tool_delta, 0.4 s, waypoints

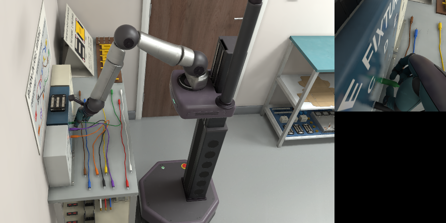R -327 1245 1184, -44 85 -29, -12 26 96, 6, tips 16 32 105, 18 61 108, 7 45 63, -10 43 56, -21 42 51. Base. Camera 1295, 7 68 73, 99 -11 0

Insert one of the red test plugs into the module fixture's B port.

R491500495500500500505t502497501i499505500m500498510r500498505l500498505
